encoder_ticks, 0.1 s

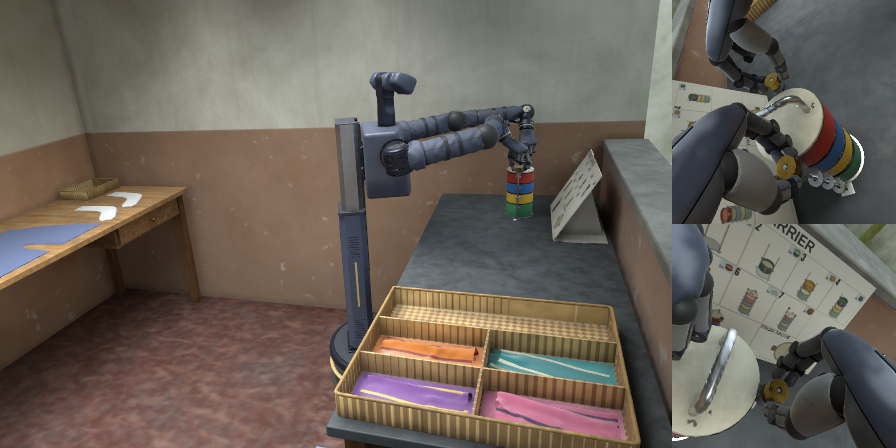R joints 99 -4 -94 70 65 -100 106, 596 57 1009, -1 0 -100, 81 -58 0, 23, tips 16 27 124, 24 65 126, 6 66 125, -10 43 56, -22 42 51. L joints 95 20 -92 31 130 -95 -91, 653 185 1006, 0 0 -100, 24 97 0, 17, tips 15 -30 124, 24 -61 125, 7 -63 125, -10 -43 56, -22 -42 51. Torso joints 655. Base. Camera -105 -2141 1630, -4 94 -34, 100 1 -8
3178,2007,977,2844,2789,906,3250,23,16,27,124,24,65,126,6,66,125,-10,43,56,-22,42,51,3127,2280,996,2403,3529,970,1018,17,15,-30,124,24,-61,125,7,-63,125,-10,-43,56,-22,-42,51,655,0,0,2048

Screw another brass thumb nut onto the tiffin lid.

3177,2008,977,2844,2790,908,3248,40,15,17,124,23,77,126,6,75,126,-10,42,58,-21,41,51,3127,2278,996,2400,3528,969,1016,2,16,-48,118,22,-52,122,6,-51,120,-10,-43,56,-22,-42,51,655,0,0,2048
